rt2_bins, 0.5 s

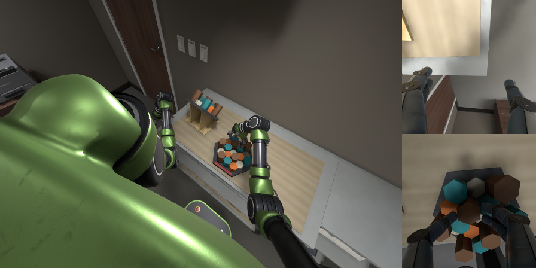R 548 136 119, -1 -3 -100, 0 -100 3, 42, tips 0 -29 145, 12 30 147, -12 30 146. L 390 622 87, 15 19 -97, -98 18 -11, 126, tips 0 75 145, 12 -74 147, -12 -74 147. Base. Camera 90 47 849, 42 34 -84, 62 -78 0

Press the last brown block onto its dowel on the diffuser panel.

0 152 64 161 132 128 95 143 128 123 128 128 132 128 128 132 128 128 128 128 128 128 128 0 128 128 128 128 128 128 128 128 128 128 128 128
